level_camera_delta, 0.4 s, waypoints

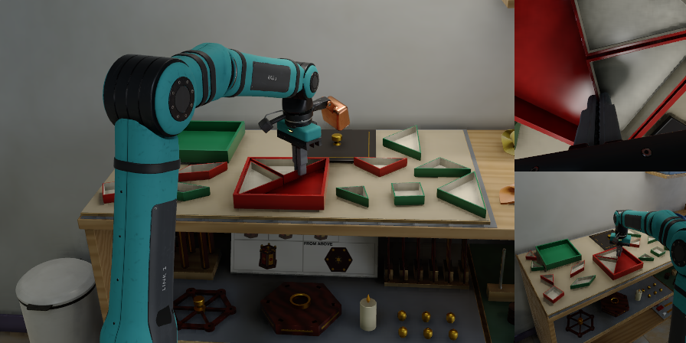R 58 711 1475, 0 100 0, -59 0 81, 2. Camera 1556, -3 43 90, 100 6 0

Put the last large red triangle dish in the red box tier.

R500504502500500500498
